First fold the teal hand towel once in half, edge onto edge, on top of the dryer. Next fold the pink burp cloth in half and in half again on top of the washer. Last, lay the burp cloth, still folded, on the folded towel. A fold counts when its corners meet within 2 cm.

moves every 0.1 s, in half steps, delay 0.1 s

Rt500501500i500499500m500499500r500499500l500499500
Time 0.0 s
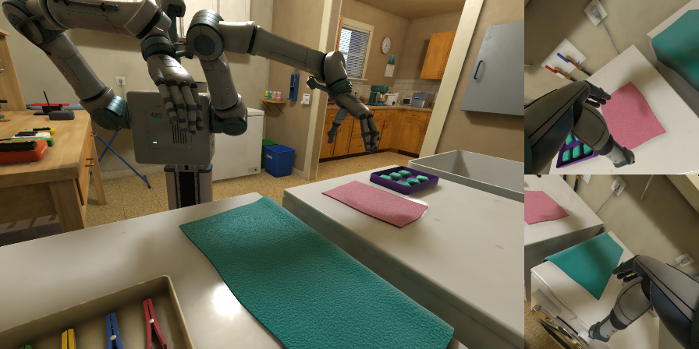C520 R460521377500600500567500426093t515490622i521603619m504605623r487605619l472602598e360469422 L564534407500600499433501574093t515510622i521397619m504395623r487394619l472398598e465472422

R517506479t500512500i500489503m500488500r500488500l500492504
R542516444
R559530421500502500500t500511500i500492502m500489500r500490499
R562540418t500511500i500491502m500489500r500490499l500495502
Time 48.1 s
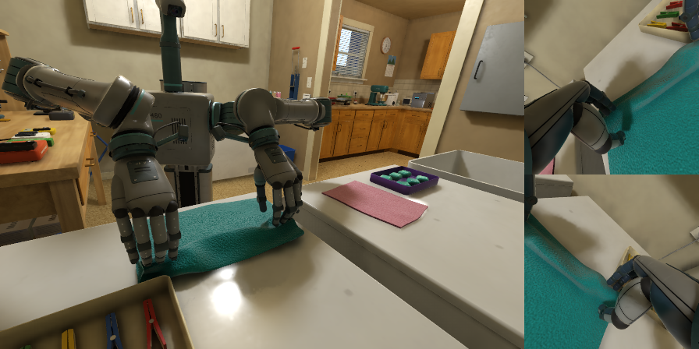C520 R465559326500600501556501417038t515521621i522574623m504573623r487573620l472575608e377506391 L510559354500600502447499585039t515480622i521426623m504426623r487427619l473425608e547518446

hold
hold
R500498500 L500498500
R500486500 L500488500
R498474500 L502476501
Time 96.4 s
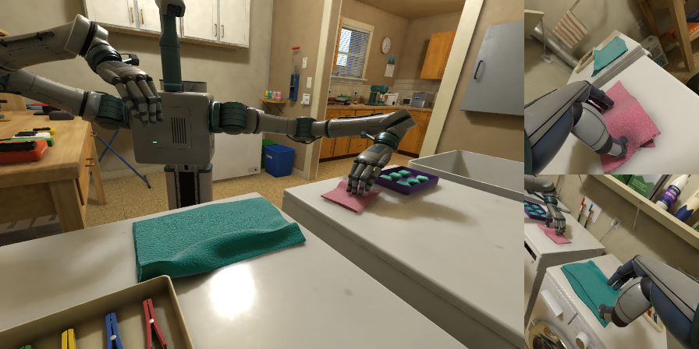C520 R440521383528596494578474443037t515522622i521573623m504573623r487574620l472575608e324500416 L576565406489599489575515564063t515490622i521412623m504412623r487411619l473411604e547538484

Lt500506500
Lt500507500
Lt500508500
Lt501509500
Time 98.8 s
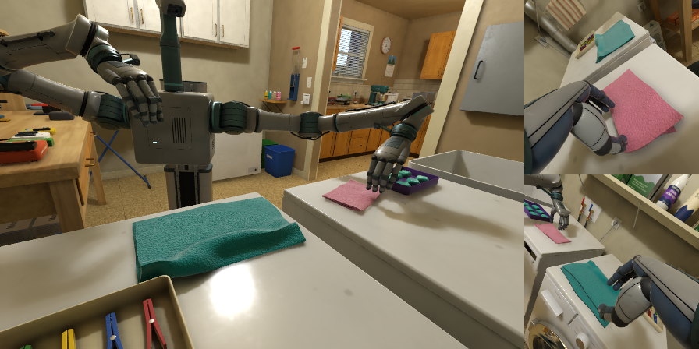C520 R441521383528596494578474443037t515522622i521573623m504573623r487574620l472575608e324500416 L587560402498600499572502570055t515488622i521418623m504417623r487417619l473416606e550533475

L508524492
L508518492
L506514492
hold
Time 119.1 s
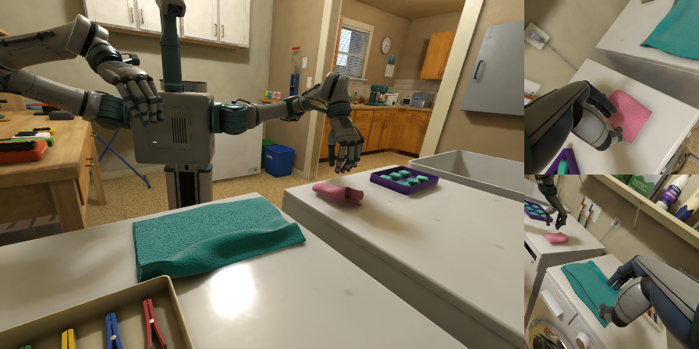C520 R441521383528596494578474443037t515522622i521573623m504573623r487574620l472575608e324500416 L558549407499600509475491596026t515473622i521432623m504432623r488432620l473430608e536520507

L518522516494434493500
L516526515496434493500
L516530513498434492500
L513528511498438492500
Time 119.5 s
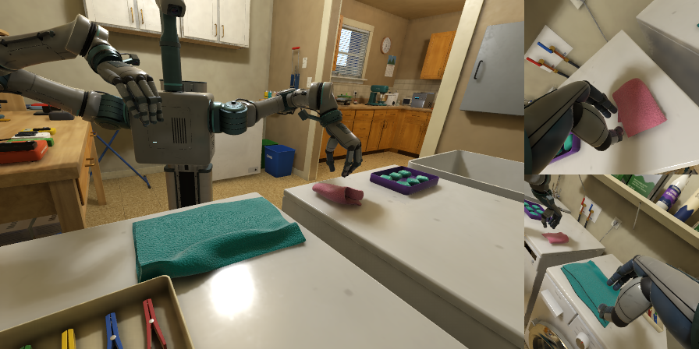C520 R441521383528596494578474443037t515522622i521573623m504573623r487574620l472575608e324500416 L562554410501600503428499569026t515473622i521432623m504432623r488432620l473430608e531514512

L508518506499462494500
L502506501499486496500
hold
hold
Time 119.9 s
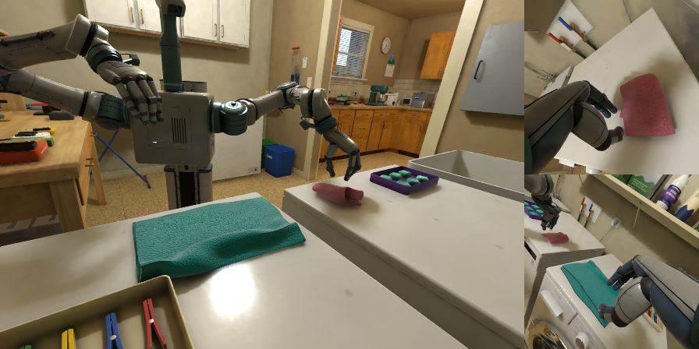C520 R441521383528596494578474443037t515522622i521573623m504573623r487574620l472575608e324500416 L564557411504600503413502550026t515473622i521432623m504432623r488432620l473430608e531507510

L500502500
L507514502502500501500
L512528505
L509534504
L502530501500502500500
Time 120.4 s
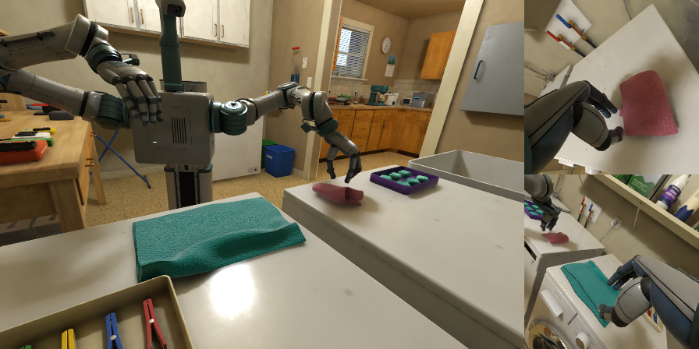C520 R441521383528596494578474443037t515522622i521573623m504573623r487574620l472575608e324500416 L565560412504600504413501550026t515473622i521432623m504432623r488432620l473430608e531508509

L498526500
L498524500
L500520500
L500518500
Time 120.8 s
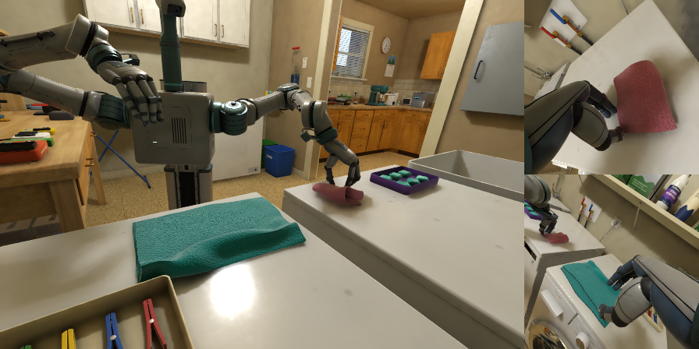C520 R441521383528596494578474443037t515522622i521573623m504573623r487574620l472575608e324500416 L565566412504600504414501551026t515473622i521432623m504432623r488432620l473430608e532509509

L500514500
L502510500t501501501
L502506500
Lt501501502
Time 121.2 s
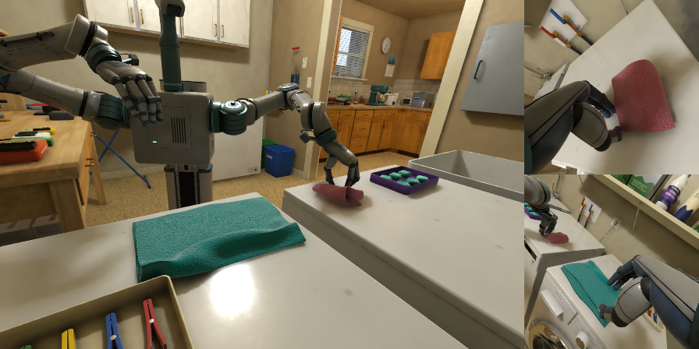C520 R440521384528596494578474443037t515522622i521573623m504573623r487574620l472575608e324500416 L565566412504600504414501551026t514472621i521432623m504432623r488432620l473430608e532509509

hold
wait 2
Lt501502501
L502508500500500502500t501495501i500505500m500505500r500506500l500503500
L502506500504500507500t501495500
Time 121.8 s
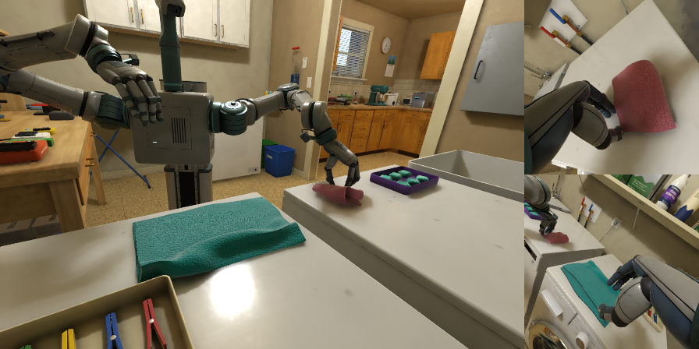C520 R440521383528596494578474443037t515522622i521573623m504573623r487574620l472575608e324500416 L565565412504600504414501551025t515472622i521432623m504432623r488432620l473430608e532509509

L504506499507500511500t501494500i500506500m500505500r500506500
Lt500493499i500506499m500505500r500506500l500503500
Li500505499m500505500r500506500l500506500
Li500505499m500505500l500506500
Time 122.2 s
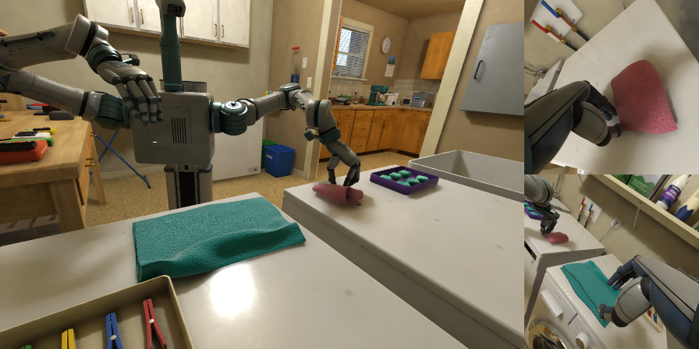C520 R441521383528596494578474443037t515522622i521573623m504573623r487574620l472575608e324500416 L565566412498600507414495551013t515466622i521439622m504439623r488440620l473434608e533509508

Lt500496500i500504499m500504500l500507500
Lt501492497m500502499r500503500l500507499
Lt503477489i499511496m500506497r500504500l500506499
Lt506466480i499518493m500510495
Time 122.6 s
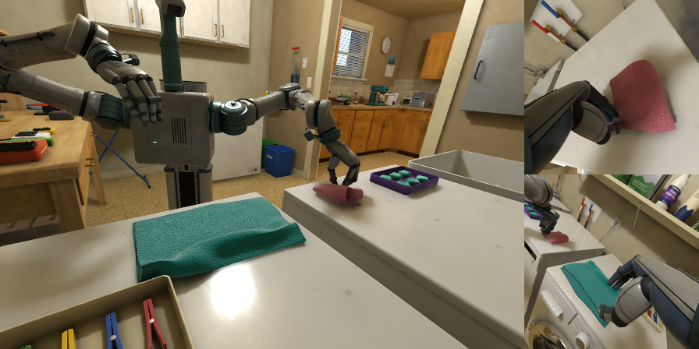C520 R441521383528596494578474443037t515522622i521573623m504573623r487574620l472575608e324500416 L565566412498600507414495551002t515461621i521443621m504444622r488445620l473443607e533508508

Lt506470481i499518493
Lm501507497
Lt505478486m501507497r500502500l500502500
Lt501511505i499497500m500496502r500496500l500497501
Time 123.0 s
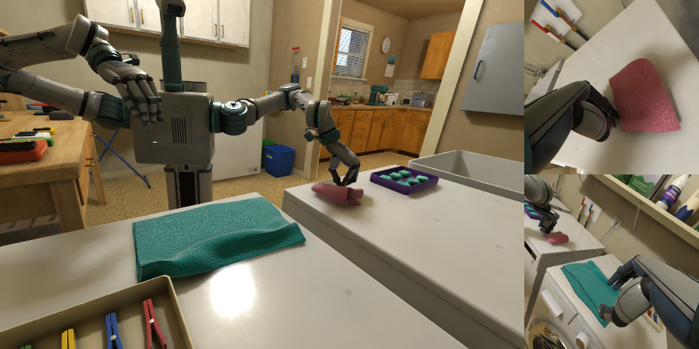C520 R441521383528596494578474443037t515522622i521573623m504573623r487574620l472575608e324500416 L565566412498600507414495551000t514450617i522446621m504448621r488447620l473445607e533509508

Li499497501
Li499497501
Li499498501
Lt500502501
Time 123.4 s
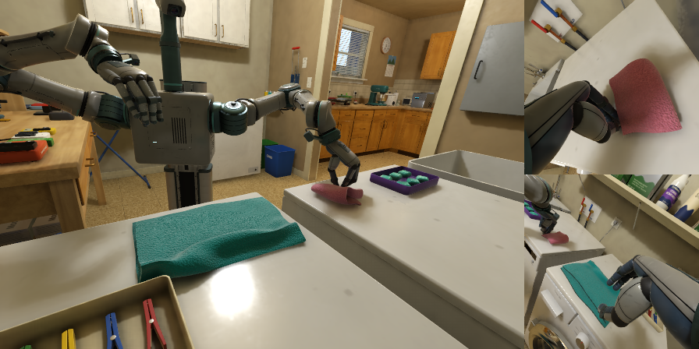C520 R441521383528596494578474443037t515522622i521573623m504573623r487574620l472575608e324500416 L565566412498600507414495551002t515460621i521443622m504444623r488443620l473442608e533509508

hold
hold
L497502505i500501500
L500500500
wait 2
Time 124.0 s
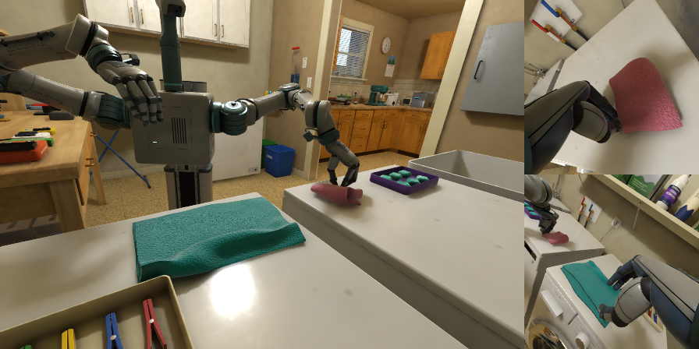C520 R441521383528596494578474443037t515522622i521573623m504573623r487574620l472575608e324500416 L565566412498600507414495551002t515461622i521443622m504444623r488443620l473442608e533508508

hold
hold
L509492504500500498500t500509500i500492501m500491500r500493500l500494500
L516482506497500497500l500493500
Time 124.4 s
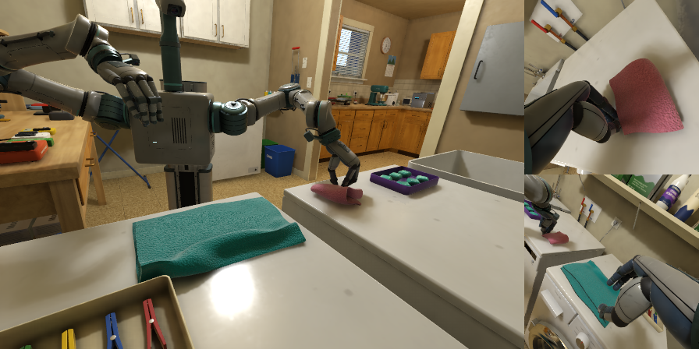C520 R441521383528596494578474443037t515522622i521573623m504573623r487574620l472575608e324500416 L565566412499600507414495551003t515461622i521443622m504444623r488443620l473442608e533509508

L516472506497504497500r500492500
L512466507497508497500r500496500l501498500
L510462506497516497500l500498500
L507464504497522497500
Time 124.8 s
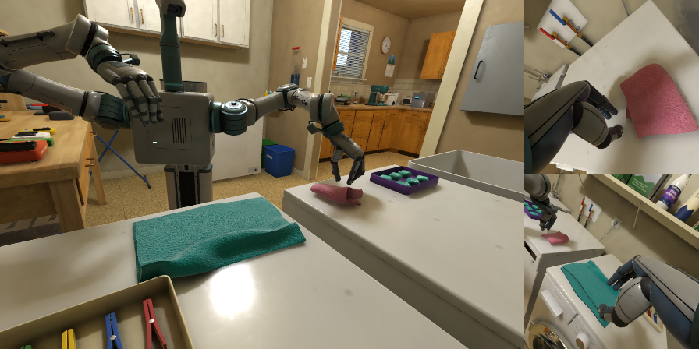C520 R441521383528596494578474443037t515522622i521573623m504573623r487574620l472575608e324500416 L569560414501600505416499554019t515470622i520436623m504435623r488435620l473435608e531509511

L502476501500516498500
Ll499499500
Ll499499500
hold
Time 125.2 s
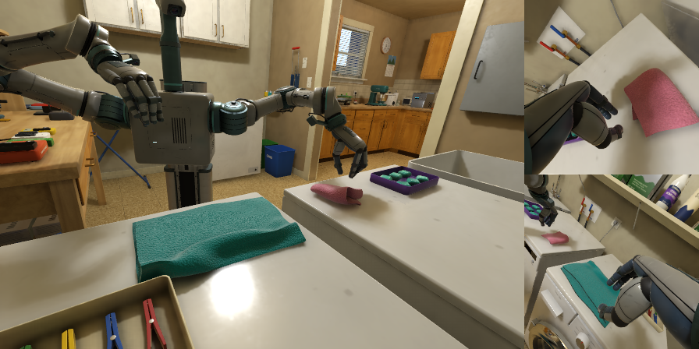C520 R441521383528596494578474443037t515522622i521573623m504573623r487574620l472575608e324500416 L569555414503600504422500562020t515470622i520436623m504435623r488434620l473434608e530511513

L500498498500504500500t500505500i501494500m500495500r500495500l500495500
L500488490500528500500t500512500i501486500m500487500r500490500l500488499
L499476480499554502500t500512500r500490500
L498472474499566502500i500492499r500492500l500492499
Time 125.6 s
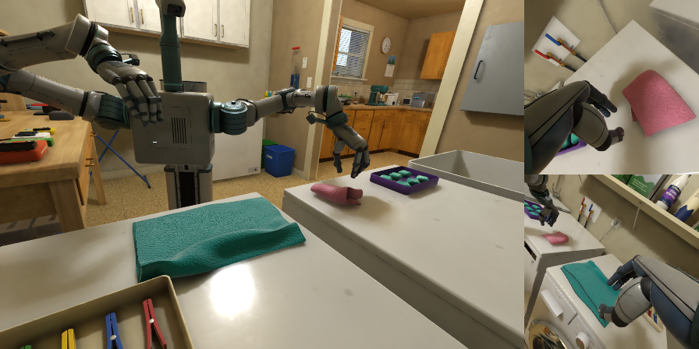C520 R441521383528596494578474443037t515522622i521573623m504573623r487574620l472575608e324500416 L569554413504600504431500572035t515477622i521427624m504427623r488428620l472426608e530513513

L498476474499566502500m500498500
L498482474499566502500
L500486473499568502500l500499500
L499492471499568502500
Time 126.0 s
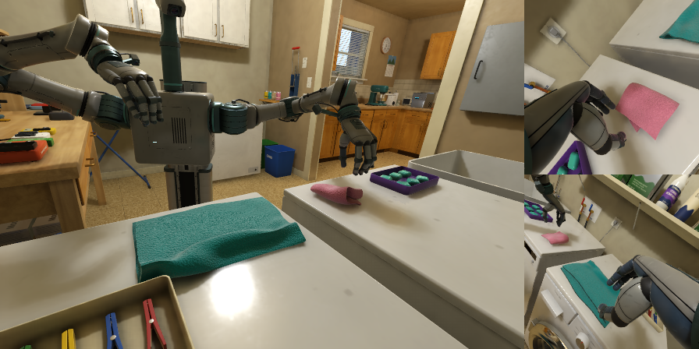C520 R441521383528596494578474443037t515522622i521573623m504573623r487574620l472575608e324500416 L568549407503600501475500597045t515483622i521422623m504422623r488422620l472421607e535521510

L497496472499566502500
L498500474499566502500
L498502474497566505500
L498504476497566505500
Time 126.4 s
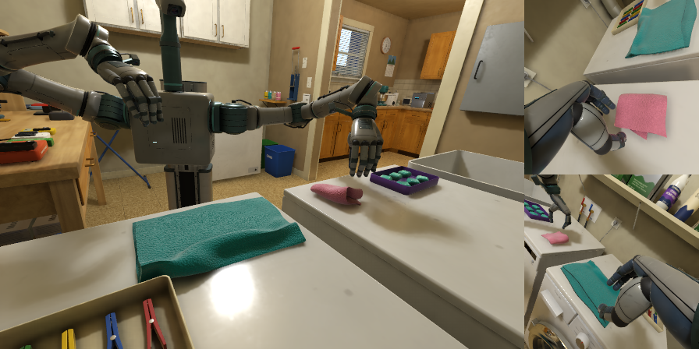C520 R441521383528596494578474443037t515522622i521573623m504573623r487574620l472575608e324500416 L568548401501600499525501597046t515483622i521422623m504422623r488422620l472420607e542526499

L498508474497568505500
L499514471495568505500
L499522469495562505500
L500530473499542502500
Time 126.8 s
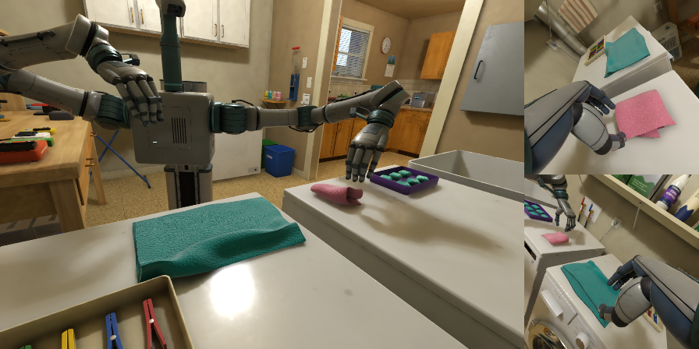C520 R441521383528596494578474443037t515522622i521573623m504573623r487574620l472575608e324500416 L567551395496600495569506572046t515483622i521422623m504422623r488422620l472420607e548527485

L499536480500520500500
L501534489500508500500
L503528495
L504524493
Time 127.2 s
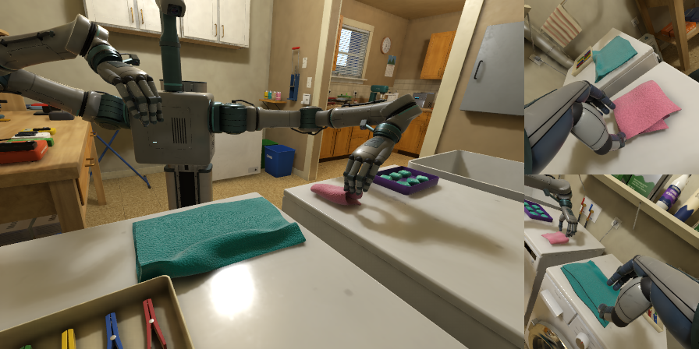C520 R441521383528596494578474443037t515522622i521573623m504573623r487574620l472575608e324500416 L567558391494600496579507561046t515483622i521422623m504422623r488422620l472420607e550528476

L506522490501500498500
L507516488503500495500
L508512490503500495500
L504508493i500501500
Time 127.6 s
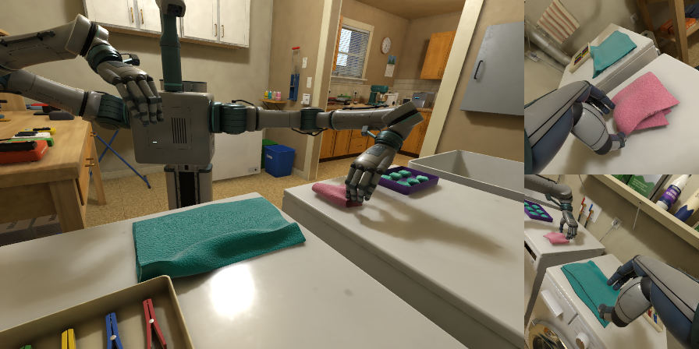C520 R441521383528596494578474443037t515522622i521573623m504573623r487574620l472575608e324500416 L569562389496600497579505561046t515483622i521422623m504422623r488422620l472420607e550528475

hold
hold
hold
Li500501501
L500502500
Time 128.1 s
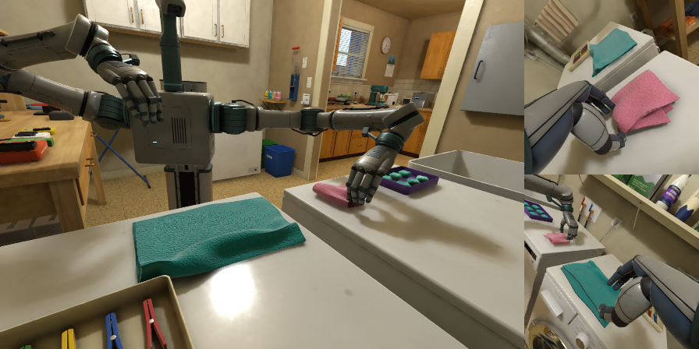C520 R441521383528596494578474443037t515522622i521573623m504573623r487574620l472575608e324500416 L569562388497600497579504561046t515483622i521422623m504422623r488422620l472420607e550528473

L500504500
L500506500
Lt500491499i500497500m500502500r500502500l500502500
Lt501479495i499503500m500505499
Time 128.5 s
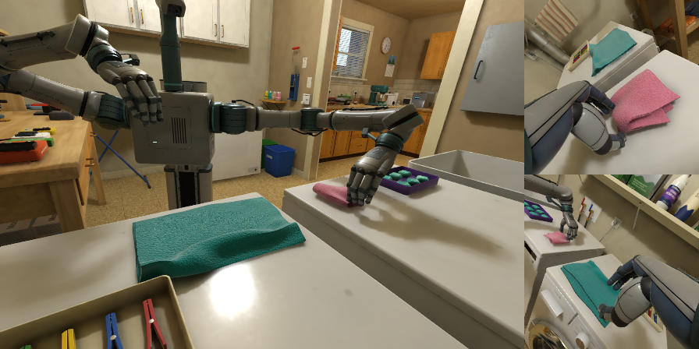C520 R441521383528596494578474443037t515522622i521573623m504573623r487574620l472575608e324500416 L569563388497600497579504561046t515483622i521422624m504422623r488422620l472420607e550528474

Lt503470490i499510499m500509498
Lt502478493r500502500l500502501
Lt501490498i500510498m500509499r500507500l500506501
Lt499503503i500504499m500505500r500509500l500509501
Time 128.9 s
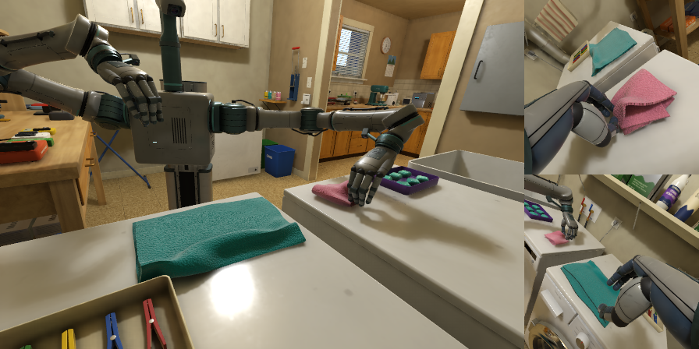C520 R441521383528596494578474443037t515522622i521573623m504573623r487574620l472575608e324500416 L569563388497600497579504561013t517457615i520428623m504430621r488424620l473422607e550528474

Lt499506504m500504501r500508500l500508500
Lr500505500l500506500
Lt499505502i500499500r500503500
Lt500504502r500503500l500502500
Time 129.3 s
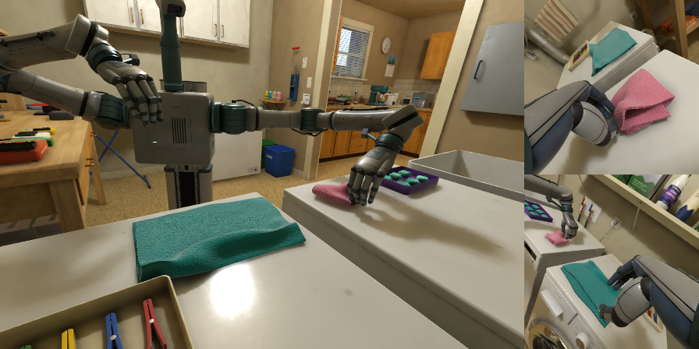C520 R441521383528596494578474443037t515522622i521573623m504573623r487574620l472575608e324500416 L569563388497600497579504561011t516460618i520432622m504436622r488433620l473432608e550528474

hold
Lt500503502i501498501m500500501
Lt500503501l500501500
hold
Lm500501500r500502500l500502500
Li500501500
Lt500503501i500499500m500498500r500499500l499499500
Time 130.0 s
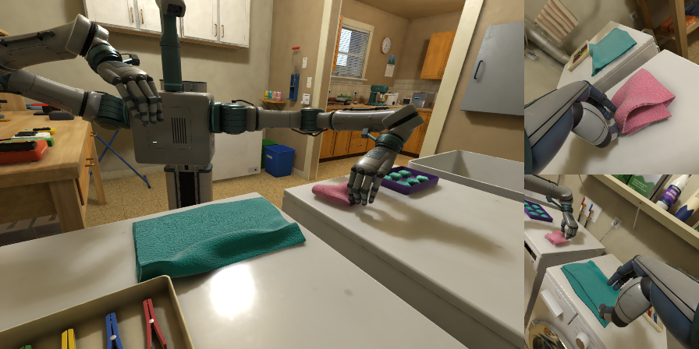C520 R441521383528596494578474443037t515522622i521573623m504573623r487574620l472575608e324500416 L569563388497600497579504561018t516466621i521429623m504436623r488437620l473435608e550528474

Lt499510501i500495500m500491500r500490500l499491500
Lt499517501i500491500m500485500r500485500l499485499
Lt500516500i500491500m500486500l500486499
Lr500490499l501490499
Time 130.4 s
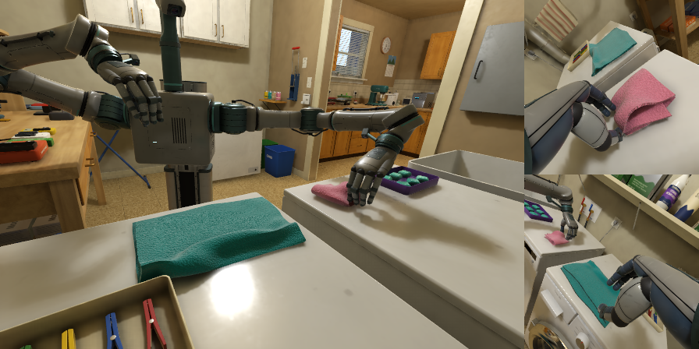C520 R441521383528596494578474443037t515522622i521573623m504573623r487574620l472575608e324500416 L569563388497600497579504561038t515478622i521424623m504426623r488427620l472425607e550528474

Lt500505500
Lr500497500
hold
hold
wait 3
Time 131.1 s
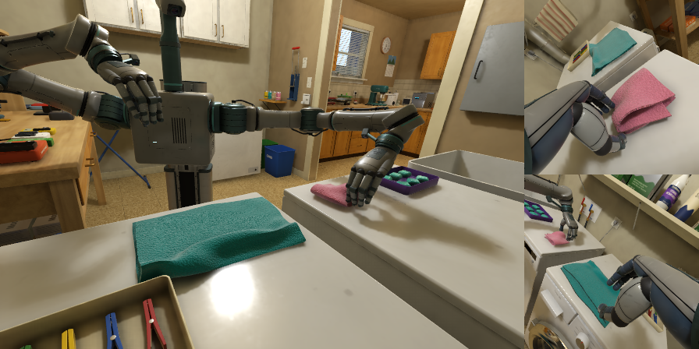C520 R441521383528596494578474443037t515522622i521573623m504573623r487574620l472575608e324500416 L569563388497600497579504561050t515485622i521420623m504420623r488420620l473418606e550528474

L500492500
L500480500
L500470500
L499466502
L496466509
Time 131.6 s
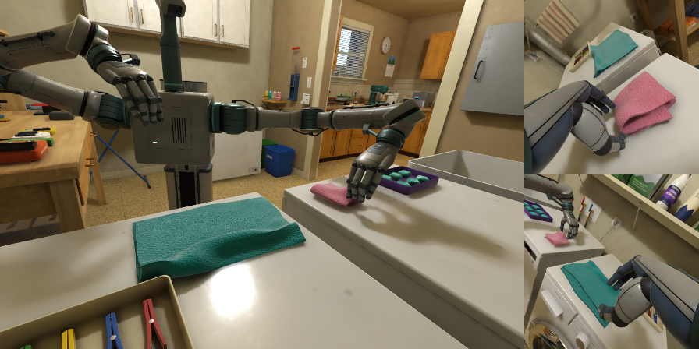C520 R441521383528596494578474443037t515522622i521573623m504573623r487574620l472575608e324500416 L569559388497600497579504561050t515485622i521420623m504420623r488420620l473418606e550528473

L494466516
L489466523499500502500
L487470530497500505500
L489480523
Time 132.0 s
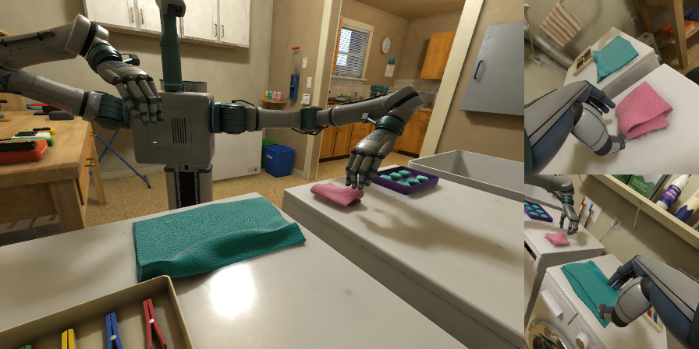C520 R441521383528596494578474443037t515522622i521573623m504573623r487574620l472575608e324500416 L568552392497600497579505561050t515485622i521420623m504420623r488420620l473418606e550528475

L497492511
hold
hold
Lt500502500i500503500m500496500r500496500l499497499
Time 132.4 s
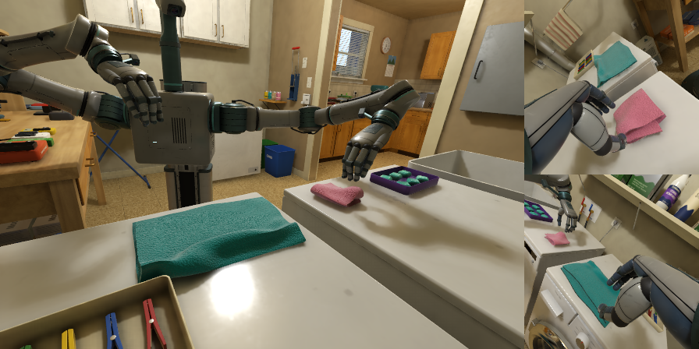C520 R441521383528596494578474443037t515522622i521573623m504573623r487574620l472575608e324500416 L566549395495600496579506561050t515485622i521420623m504420623r488420620l473418606e550528478

Lt500504500i500507500m500483500r500487500l500490497
Lm500483500r500484499
Lt500502500i500507500m501483499r499483498l500493497
Li500507500m500483497r499483496l498493497
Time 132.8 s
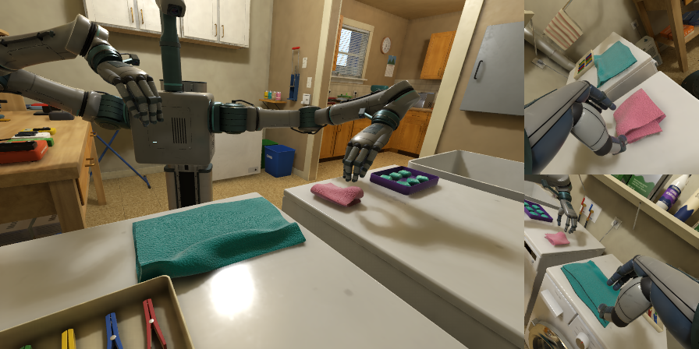C520 R441521383528596494578474443037t515522622i521573623m504573623r487574620l472575608e324500416 L566549395495600496579507561057t515488622i521425623m504407623r488409620l473410604e550528478

Li500507500m500483496r499484495l498493497
Li500507500m500483495r499486495l498493497
Li500507499m500487496r499490496l498493496
Lm500491497r499494498l498493496
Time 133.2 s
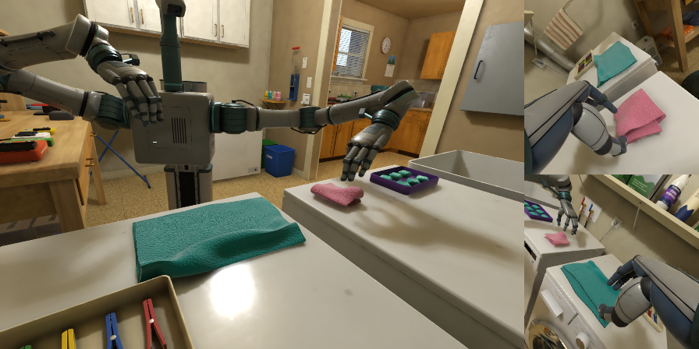C520 R441521383528596494578474443037t515522622i521573623m504573623r487574620l472575608e324500416 L566549395495600496579507561064t515489622i521433623m504386619r486389615l471402601e550528478

Lm500493498r499495498l498494496
Li500502500m500494498r500496499l498494496
Li500502500m500495498r500496498l498494495
L499500502500502500500i500501500m500495498r500496498l498494495
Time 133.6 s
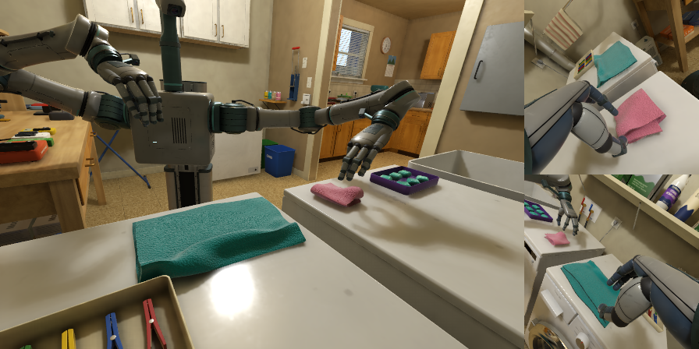C520 R441521383528596494578474443037t515522622i521573623m504573623r487574620l472575608e324500416 L566550395495600496579507561067t515489622i521439622m504376616r485381612l468394596e550528478

L496500516499516502500i500499500r500495497
L491502529499530504500i500499500
L490506535500536506500
L490510535498538507500
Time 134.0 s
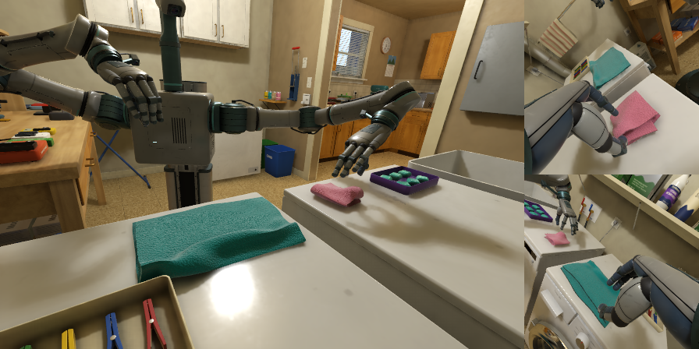C520 R441521383528596494578474443037t515522622i521573623m504573623r487574620l472575608e324500416 L565549397494600495584508554069t515489622i521439622m504371614r485376609l467388591e550528478

L489516532498538507500
L489520530500536506500
L488530526502536508500
L489538521500536508500
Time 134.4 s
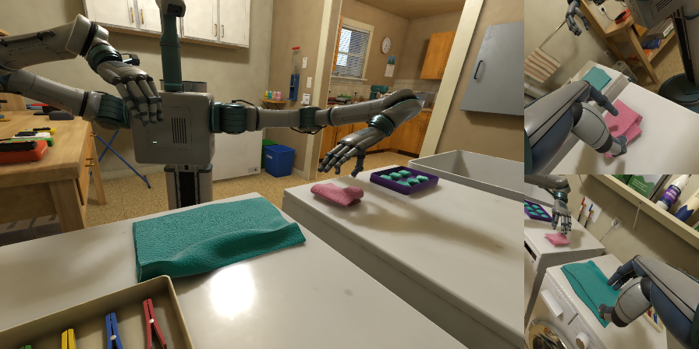C520 R441521383528596494578474443037t515522622i521573623m504573623r487574620l472575608e324500416 L563552404488599496595512529069t515488622i521439622m504370614r486375609l466388591e550527478

L491542513499528504500
L493542506500516502500
L494538501502508501500
L496532501500506502500
